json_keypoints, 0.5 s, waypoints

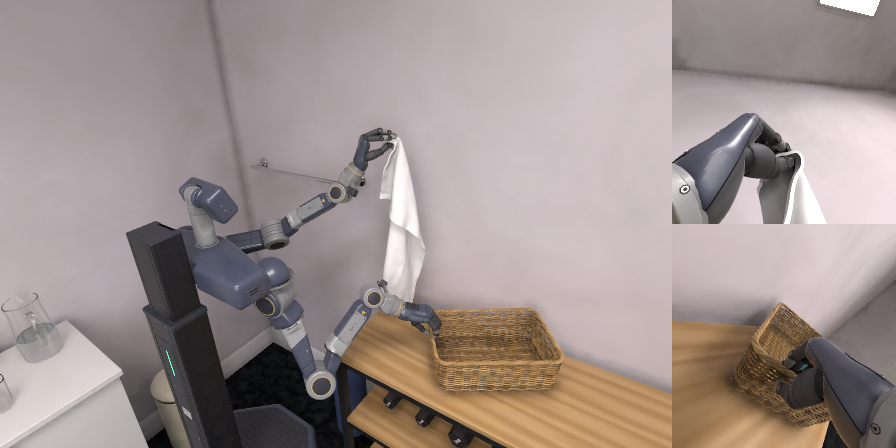R 413 -537 106, 20 -27 -94, 55 -76 34, 2, tips 16 40 122, 21 57 124, 4 58 124, -13 58 123, -27 62 109. L 509 -358 692, 67 -70 26, 17 -19 -97, 0, tips 14 -39 125, 21 -51 126, 3 -50 125, -12 -47 122, -28 -49 110. Camera -544 -1021 999, 68 60 -42, 63 -78 -8
{"right": {"points": [388.9, -504.0, 219.2, 406.9, -528.1, 102.5, 419.3, -545.2, 110.1], "thumb": [15.7, 40.0, 122.2], "index": [20.6, 57.1, 124.0], "middle": [3.8, 57.8, 123.7], "ring": [-12.9, 57.8, 122.7], "little": [-26.9, 61.8, 108.8]}, "left": {"points": [428.9, -274.1, 660.8, 510.9, -359.6, 682.3, 507.4, -355.7, 701.6], "thumb": [14.3, -38.8, 125.3], "index": [21.4, -50.6, 125.7], "middle": [3.0, -50.4, 125.3], "ring": [-12.2, -47.0, 121.9], "little": [-27.7, -48.8, 109.7]}}

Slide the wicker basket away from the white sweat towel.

{"right": {"points": [388.8, -506.2, 218.1, 407.6, -531.4, 101.9, 418.6, -546.6, 108.6], "thumb": [15.4, 60.0, 113.2], "index": [20.0, 42.2, 117.2], "middle": [4.2, 51.7, 121.1], "ring": [-12.8, 54.1, 120.8], "little": [-27.0, 61.7, 108.8]}, "left": {"points": [428.3, -274.3, 661.3, 510.8, -359.6, 681.6, 507.4, -355.9, 701.0], "thumb": [19.4, -73.5, 108.4], "index": [18.9, -30.7, 116.9], "middle": [4.6, -41.3, 120.2], "little": [-27.5, -49.7, 109.6]}}
